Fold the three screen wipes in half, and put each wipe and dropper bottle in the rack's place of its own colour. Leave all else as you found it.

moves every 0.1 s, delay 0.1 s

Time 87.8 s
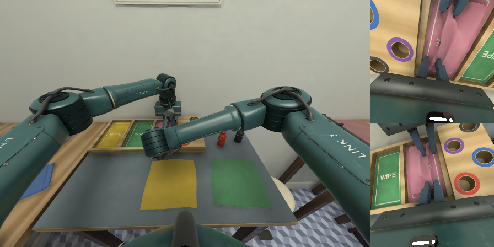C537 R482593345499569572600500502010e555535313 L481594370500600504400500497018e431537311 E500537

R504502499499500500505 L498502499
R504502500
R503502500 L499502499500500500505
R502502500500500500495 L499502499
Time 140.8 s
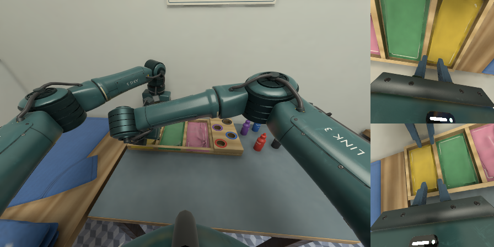C537 R466581343498575567600507495027e541527310 L468583374493600504400492505026e428535311 E500537

R502493497500499498500 L501493498500499499500
R502494498500499499504 L501494499500499498505
R502496499500499499500 L500496499
R501497500 L499498499500499499500
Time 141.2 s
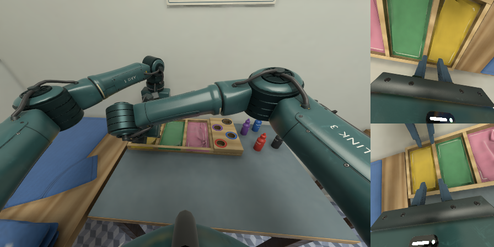C537 R467579342499575567600506496031e541525309 L468580374494600504400494504026e427534310 E500537

R500499500500500500497
L500499500500500500505
L500500500500500500505
hold
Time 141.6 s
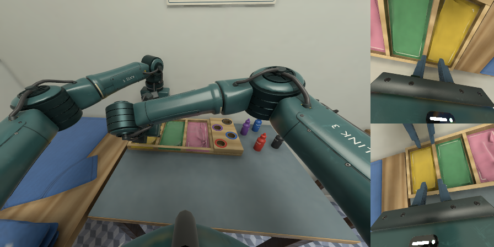C537 R467578341499575567600505497028e542524309 L468580373495600504400495503031e427534310 E500537

L500500500500500500497
hold
hold
B500498499
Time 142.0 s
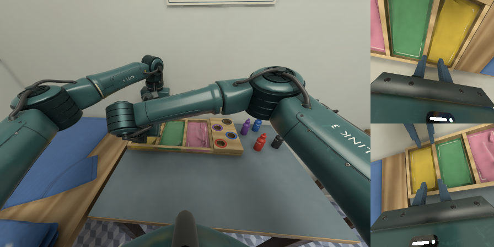C537 R467578342499575567600505496028e542524309 L468580373495600504400495503028e427533310 E500537

B499492495
B498484490
L501500500 B497477485
B496472482
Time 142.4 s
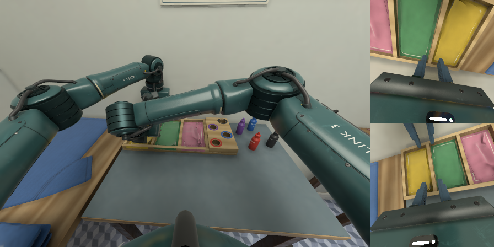C537 R467578341499575567600505496028e540524310 L468580373495600504400495503028e425533310 E500537

B496469480
B496469481
B496472482
B497477485
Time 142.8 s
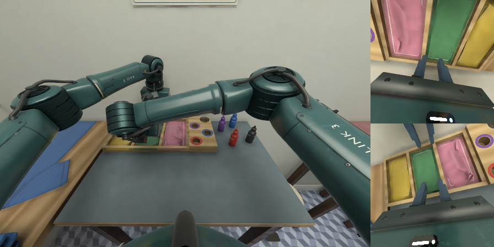C537 R467578341499575567600505496028e542524309 L468580373495600504400495503028e426534310 E500537

B498484489
B499492495
hold
hold
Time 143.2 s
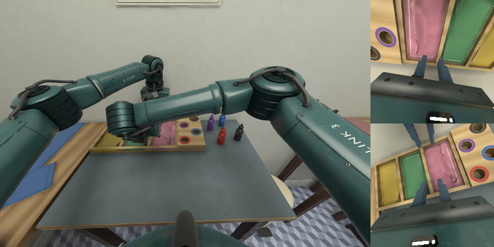C537 R467578341498575567600505497028e541524309 L468580373495600504400495503028e426533310 E500537

hold
hold
hold
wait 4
L500500500500500500503
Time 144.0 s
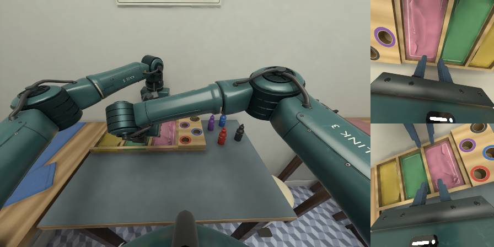C537 R467578342499575567600505496028e542524309 L468580373495600504400495503028e427534310 E500537

R501501501500499500500 L500501500
R503502502500498499503 L501502501500499499494
R505504502500498499500 L502504501500498499500
R506505502500497499492 L503505501500498499496
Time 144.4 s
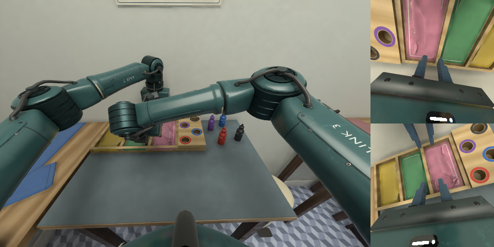C537 R467579342498575567600505498031e543524310 L468580374496600504400496503027e427534310 E500537

R508507503500496498500 L503507502500498499500
R509508505500496498496 L502508502500498498500
R508509505500496498500 L502509502500498498500
R506509504500496498500 L502509501500498499500
